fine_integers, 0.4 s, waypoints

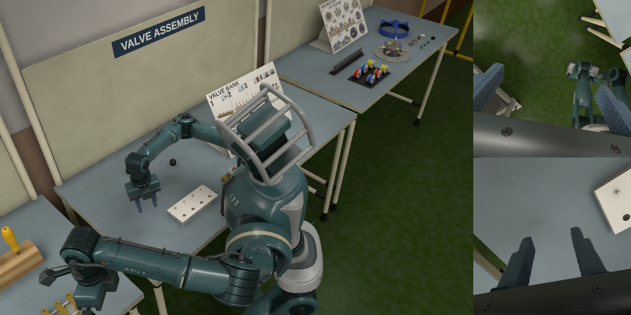R 439 -101 924, -1 0 -100, -87 -49 1, 44. L 395 427 1188, 0 0 -100, 0 -100 0, 110. Base. Camera 89 897 2039, 2 -75 -66, -100 -3 0
43933,-10144,92379,27099,-15812,-159,4439,39466,42720,118837,31410,9,11,11000,0,0,0

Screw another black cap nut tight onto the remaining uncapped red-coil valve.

49083,-19904,91120,31126,-4399,-185,4439,39476,42692,118864,31416,10,9,11000,2,3,0
